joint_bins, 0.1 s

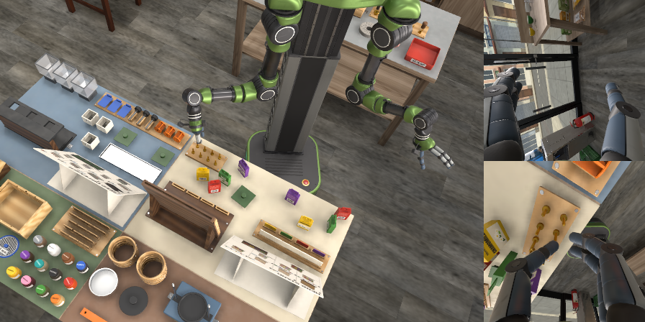R joints 72 -4 106 41 -96 114, 260 -521 904, -1 15 -99, -100 -6 0, 16, tips 0 -17 145, 12 16 146, -12 16 147. L joints 40 -6 127 0 -100 0, 443 522 1060, 67 56 -50, -38 -32 -87, 126, tips 0 75 145, 12 -74 147, -12 -74 147. Torso joints 726. Base. Camera 1331 -444 2602, -49 6 -87, -1 100 8

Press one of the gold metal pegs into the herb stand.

128 128 127 128 129 127 33 128 128 128 128 128 128 128 128 128 128 128 128 128 128 128 255 128 128 128 128 128 128 128 128 128 128 128 128 128
